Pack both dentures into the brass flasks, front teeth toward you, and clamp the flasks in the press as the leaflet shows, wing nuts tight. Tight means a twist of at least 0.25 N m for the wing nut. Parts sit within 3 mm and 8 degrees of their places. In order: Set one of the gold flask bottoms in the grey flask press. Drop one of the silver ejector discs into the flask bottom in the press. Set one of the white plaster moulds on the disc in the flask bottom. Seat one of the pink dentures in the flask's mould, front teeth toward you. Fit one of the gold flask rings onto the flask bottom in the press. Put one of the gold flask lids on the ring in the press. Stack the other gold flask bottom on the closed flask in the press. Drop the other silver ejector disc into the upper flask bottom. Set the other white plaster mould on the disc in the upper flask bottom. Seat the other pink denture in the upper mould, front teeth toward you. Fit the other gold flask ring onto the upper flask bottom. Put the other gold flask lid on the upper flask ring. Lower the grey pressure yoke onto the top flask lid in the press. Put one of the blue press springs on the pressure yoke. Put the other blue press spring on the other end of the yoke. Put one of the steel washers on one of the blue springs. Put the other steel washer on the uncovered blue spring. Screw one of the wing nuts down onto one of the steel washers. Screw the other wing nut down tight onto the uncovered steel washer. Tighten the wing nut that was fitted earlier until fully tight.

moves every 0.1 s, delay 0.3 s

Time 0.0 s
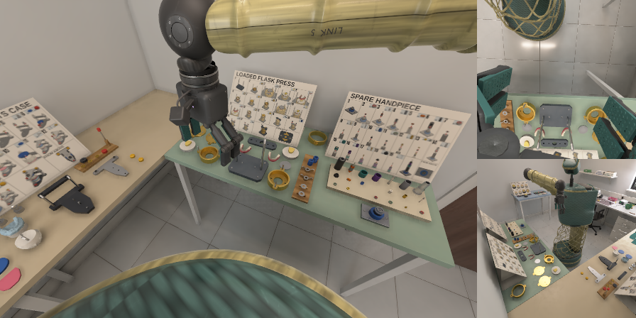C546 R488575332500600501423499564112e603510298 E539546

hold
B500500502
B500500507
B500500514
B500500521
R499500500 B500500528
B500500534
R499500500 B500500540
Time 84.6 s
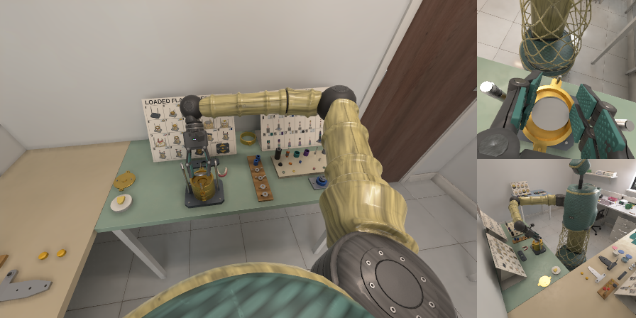C544 R469632370509579439401500485049e582577391 E467544

R499510500
R500505499
hold
hold
hold
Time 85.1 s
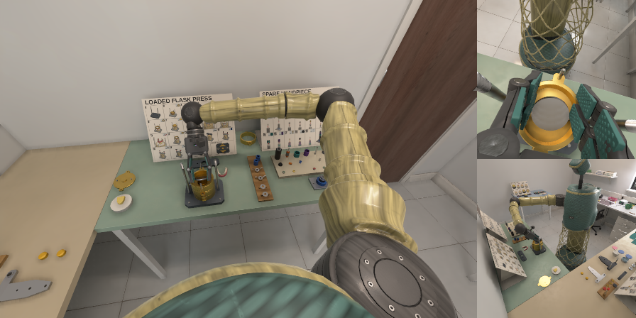C544 R468638369509579439401500486049e581579392 E467544

R500500500500501500504
hold
R500500500500500500500
hold
hold
R499499499
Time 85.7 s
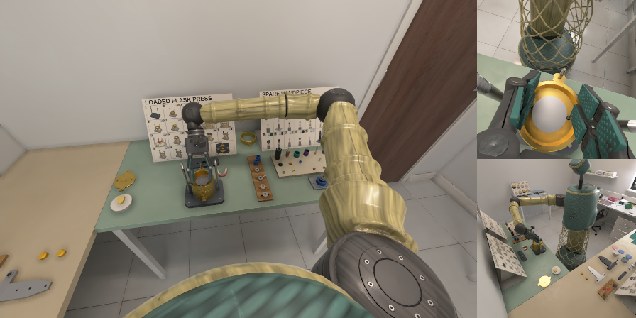C544 R469638369508579439401500486054e582579391 E467544

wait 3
R500490500e500501500
R500478500500500500485
R500464499501500500500
R499454499502500500500
R497449499504499500500
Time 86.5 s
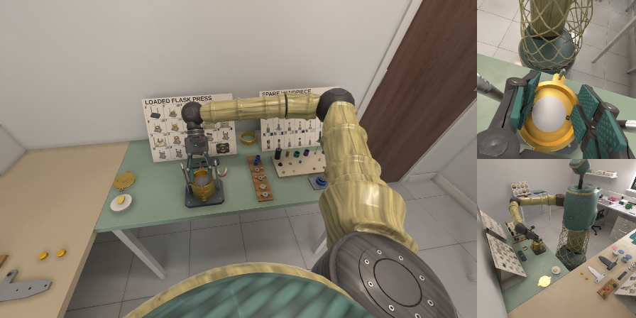C544 R468636369508579439401500486054e582579391 E467544

R493449500507498501500
R483455499508498501500
R472464497508499501500
R460479496508499501500e462484506
R452493495509498501500e455489507
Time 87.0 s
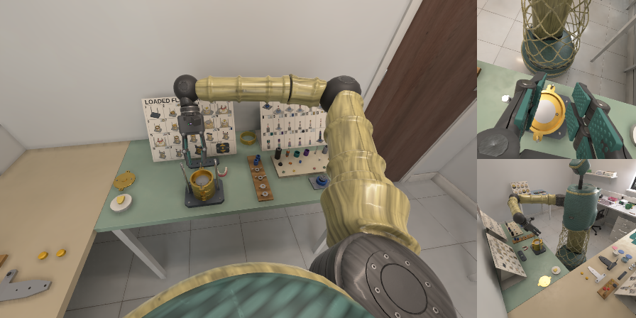C544 R466610369508584446401499485039e579565391 E467544

R449507495509498502500e451492506
R449516495510498502500e452494504
R451523495510499502500e453500503
R450526495511498503500
R452528496511498503500
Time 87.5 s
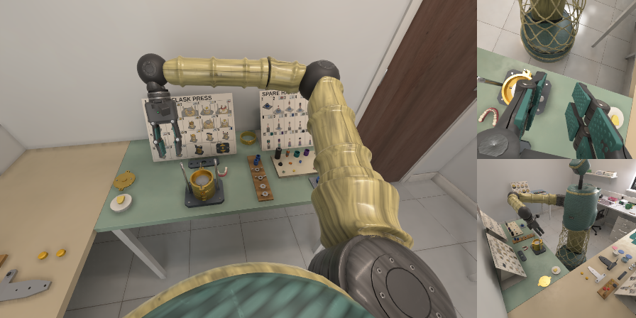C544 R446603368508590458402500482038e561559394 E467544

R454530495510498503500
R455531496510499503500
R456533496510499503500
R457534496510499503500
R458535495510498503500
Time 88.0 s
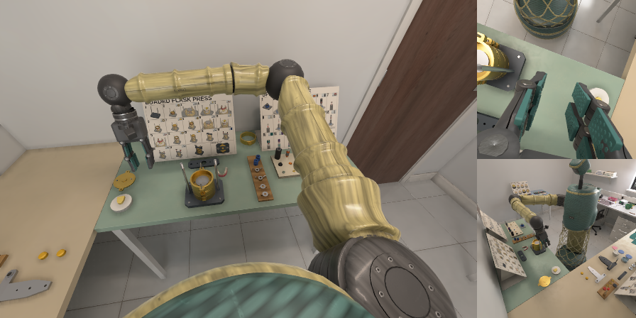C544 R420617366506597475402501478039e536560394 E467544

R459536496510498503500e461513492
R462538497509499503500
R466540498507499503500
R472539498505499502500
R482533498
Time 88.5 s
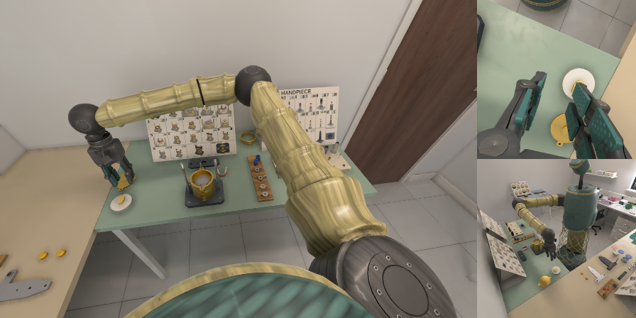C544 R395636364503600494403501475039e508565390 E467544

R491524498
R497514499
R500505500
hold
R500500500500500501500
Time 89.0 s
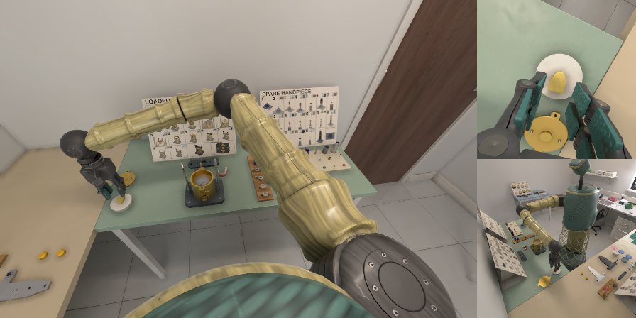C544 R385652363501600500403501475039e499571387 E467544

R500500500
R501501500
R501508500
R500516500
R499518500
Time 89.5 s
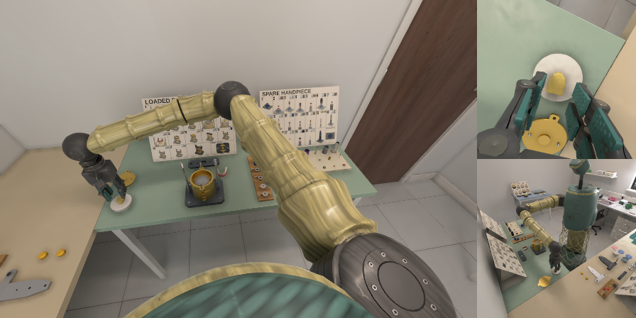C544 R385653363500600500403500475039e499572387 E467544

R500514499500499500500
R500507499
R500502500
hold
R500500500500500500461
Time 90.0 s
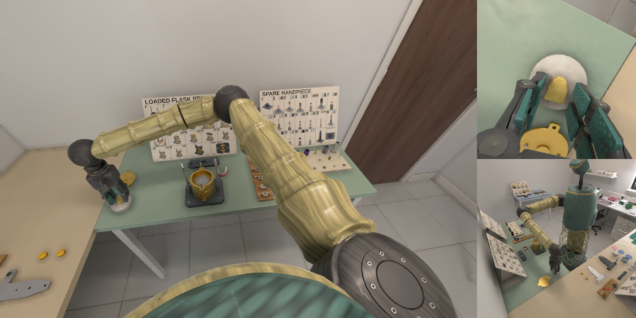C544 R385660363500600500403500474039e499575387 E467544

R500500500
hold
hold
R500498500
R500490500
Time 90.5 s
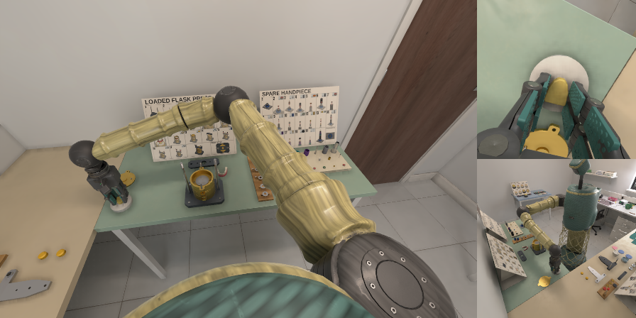C544 R385661363500600500404500474028e498576387 E467544

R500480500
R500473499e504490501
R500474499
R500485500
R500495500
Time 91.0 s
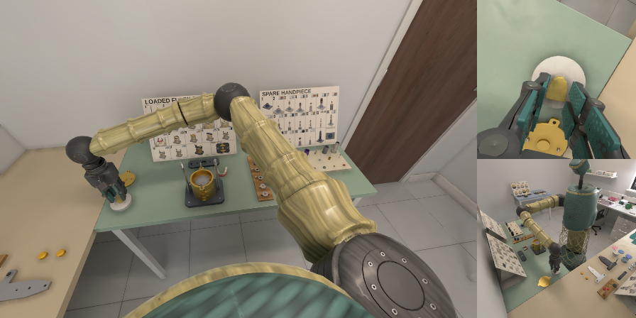C544 R385655363500600500403500474029e499573387 E467544

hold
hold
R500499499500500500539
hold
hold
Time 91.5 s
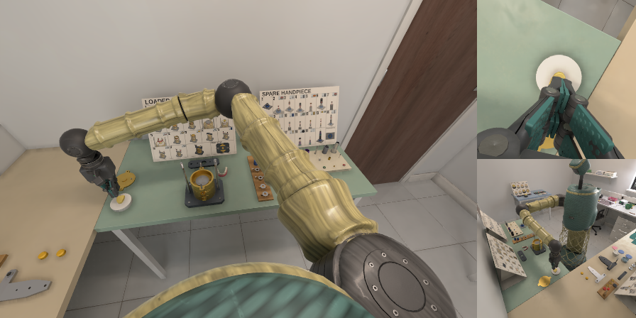C544 R385650363500600500404500474000e500571387 E467544

hold
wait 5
R500500500
R500500501
hold
hold
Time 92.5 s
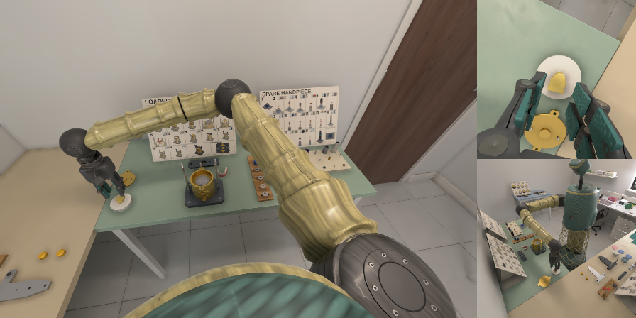C544 R385649363500600500404500474039e500570387 E467544

hold
R499512500
R499524501500501500500
R499527501
R499522501
R500512500
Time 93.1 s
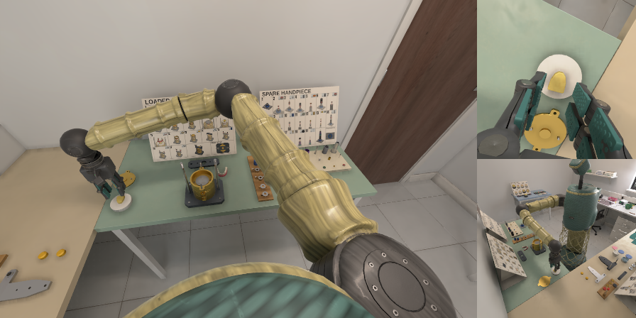C544 R385651363500600500403500474039e500571387 E467544

R500504500
hold
R500500500500500500461
hold
hold
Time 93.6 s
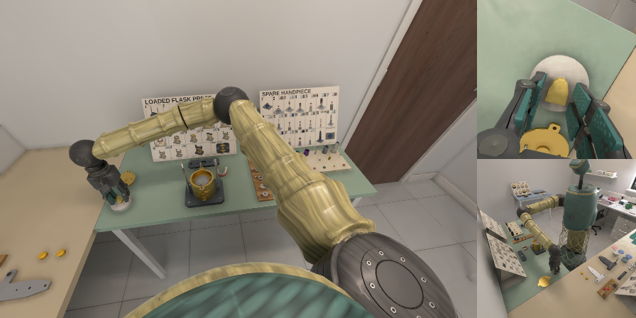C544 R384661363500600500403500475039e498576387 E467544

hold
R500498500
R500490500
R500480500
R500473499
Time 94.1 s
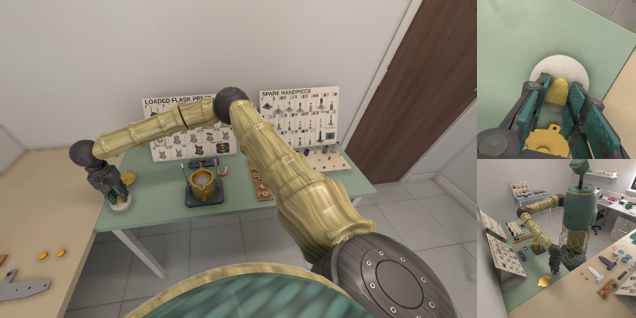C544 R384661364500600500403500475028e498576387 E467544

R500473499
R500483500
hold
hold
hold
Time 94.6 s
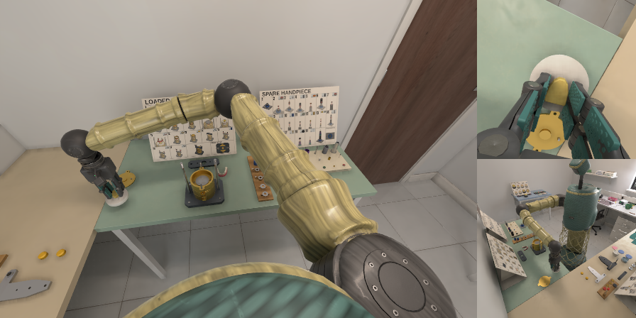C544 R384650364500600500403500475028e500571387 E467544

R507492499
R515484500
R525474501
R531468501e530483508
R535464501e534483508
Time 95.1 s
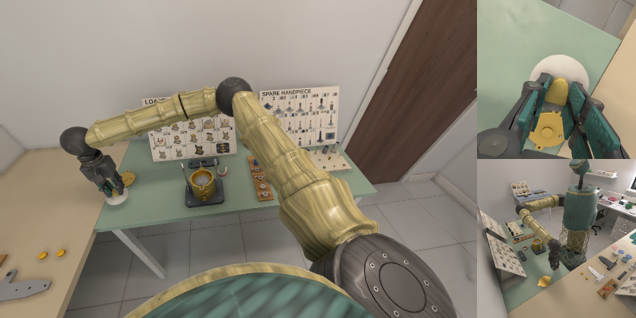C544 R387647363500600500403500475028e501569387 E467544

R537464501500501499500e536482507
R539464502
R540465502500502499500
R541466504
R542467504499502499500
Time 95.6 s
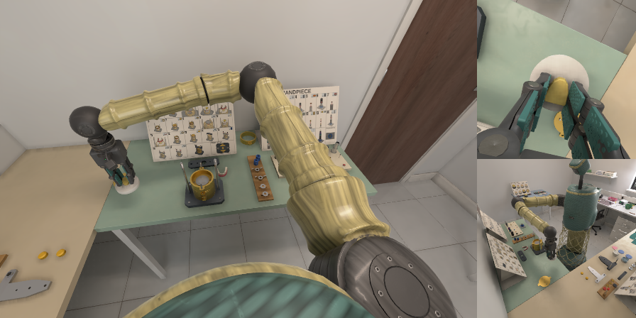C544 R406628364499600501403500476028e522558392 E467544

R543468505499502499500
R544470506500502499500e545490500
R545472508500502499500
R545474509
R546477510499502499500
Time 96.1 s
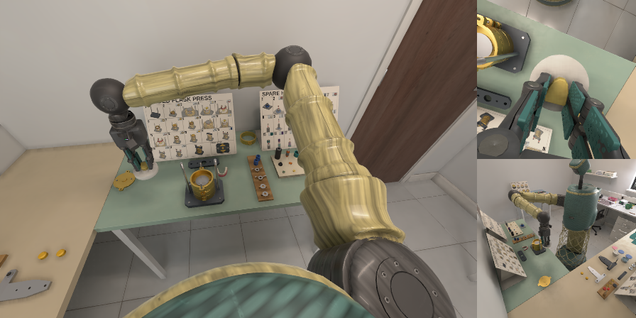C544 R426613366499600500402500479028e541550393 E467544

R547481510500502499500
R547490511500502500500
R544499512500502500500e546511493
R536513510
R527525508500501499500
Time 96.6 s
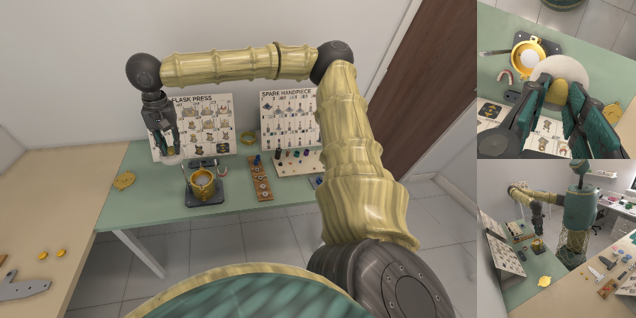C544 R451601371500600501402500482028e567547391 E467544

R518538505500502499500
R511546502
R505549501500501500500
R501545500500501500500e500520503
R500535499e499518503
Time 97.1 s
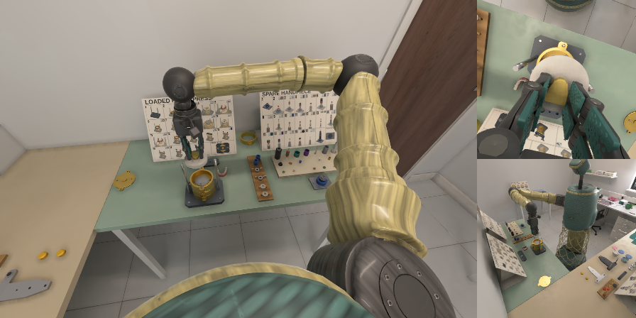C544 R467614375500600500401500485028e585554388 E467544

R500523499
R499510499
hold
hold
hold
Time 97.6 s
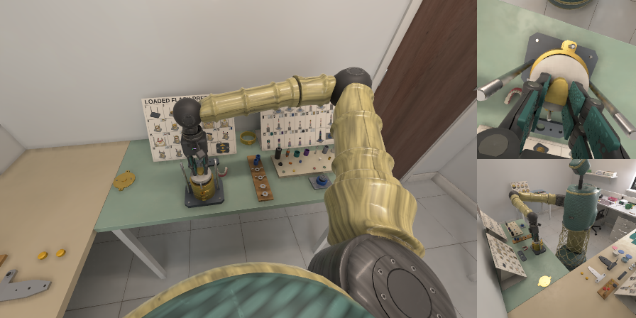C544 R468633375500600500401500486028e586563389 E467544

R499502500
R499505500499501499500
R499508500
R500509500
R500509499
R500508499
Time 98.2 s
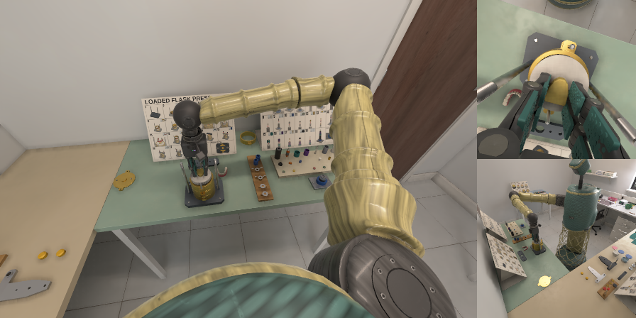C544 R467635375501600500401501487028e585564390 E467544

R500505499
hold
hold
R500501500500500500515
R500501500500500500508
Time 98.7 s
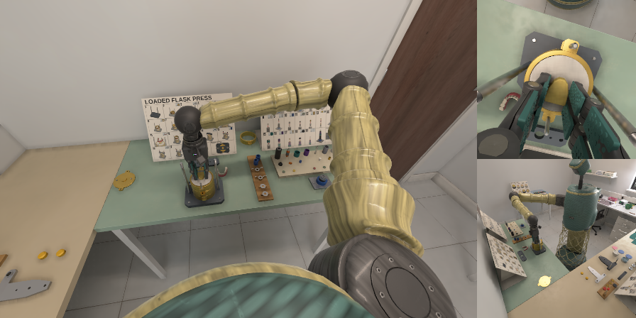C544 R467639375501600500401501487028e585565390 E467544

hold
hold
hold
hold
R499489500
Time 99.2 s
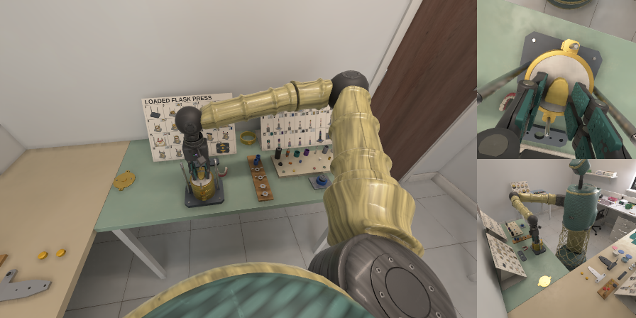C544 R468639375500600500401500487036e585566390 E467544

R500478503
R501469513
R502468525
R507479535e511496496
R513493539e513505496
R521511538
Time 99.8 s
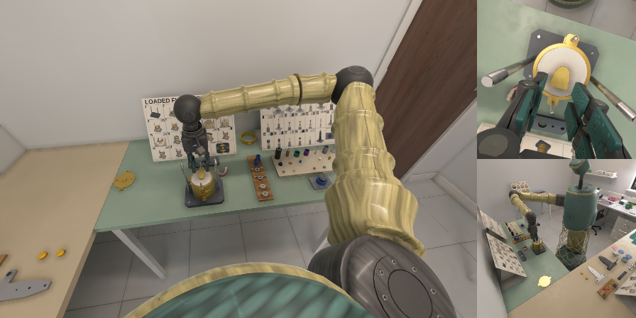C544 R468627381500600500401500487036e587561389 E467544

R525524535
R526535529
R523542522501500500530
R516547515
R510547509501501500500e506519499
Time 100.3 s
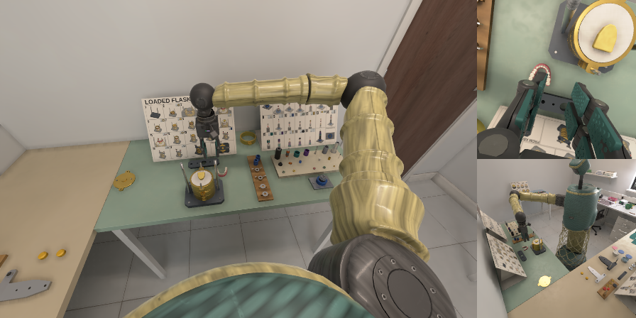C544 R478632399500600499401500487036e595565386 E467544

R505538504e503517500
R502526500
R500513499
R499504499
hold
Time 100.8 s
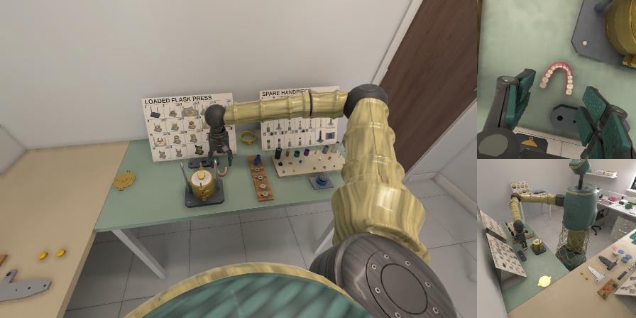C544 R484654405501600500401501488066e600573385 E467544

hold
R499508499500499501500
R499517499
R499519500500499500500
R499515500
R500508499
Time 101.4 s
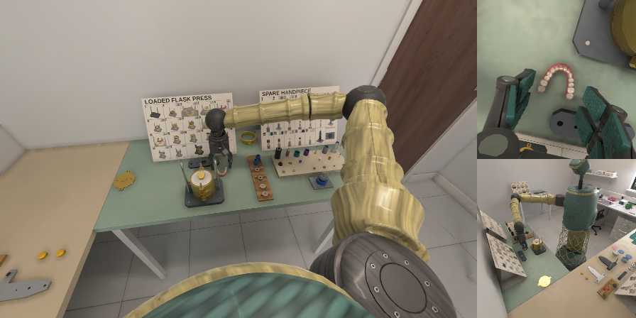C544 R484658405500600500401500487066e599575385 E467544

R500503499
R501500500
hold
R499499499500500500460
R499499499500500500460
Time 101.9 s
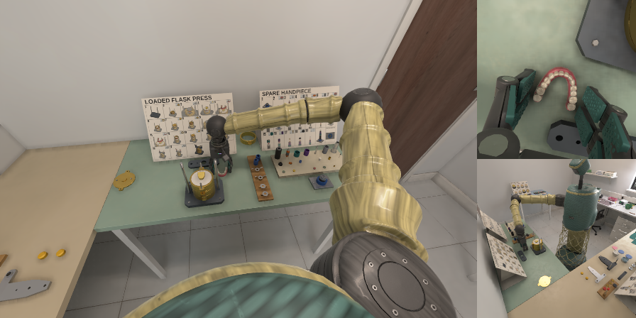C544 R484665405500600500401500486066e598577386 E467544

R500500499500500500460
R501500500500500500490
R500498500500500500490
R500490500500500500490
R499480499
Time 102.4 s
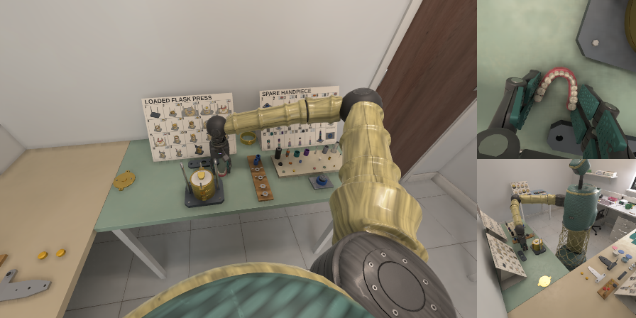C544 R484665405500600500401500486054e598577386 E467544

R499474499
R500474499
R500483500
Re500501500
hold
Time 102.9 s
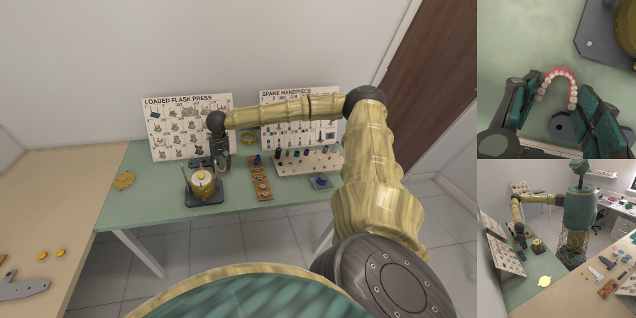C544 R484658405500600500401500486054e599574385 E467544

hold
R496491497
R492481494
R486469491
R482461488
